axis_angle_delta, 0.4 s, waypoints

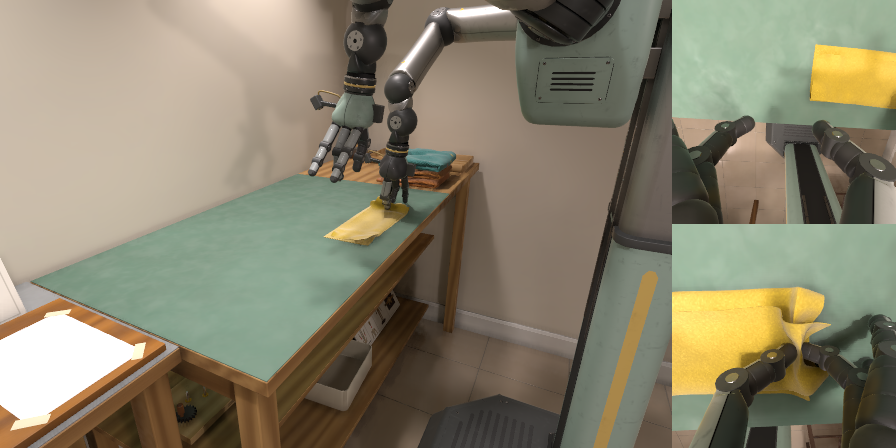R 448 -130 838, 14 0 -99, 0 -100 0, 0, tips 0 4 142, 23 82 143, 0 21 144, -23 85 142. L 413 168 1012, 14 0 -99, 0 -100 0, 55, tips 0 37 145, 23 -103 129, 0 -36 147, -23 -102 129. Base. Camera 42 884 1207, 46 -81 -36, -87 -49 -1

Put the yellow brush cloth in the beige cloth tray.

right position: -0.1 -0.4 0.1; rotation: 0.95 -0.13 0.28 0.1; thumb: 0.0 1.4 -0.9; index: 0.0 -0.2 0.1; middle: 0.0 -2.4 -1.0; ring: 0.0 -0.4 0.2
left position: 0.0 0.0 0.0; gripper: 5.6; thumb: 0.0 0.0 0.0; index: 0.0 0.0 0.0; middle: 0.0 0.0 0.0; ring: 0.0 0.0 0.0
base: 0.0 0.0 0.0
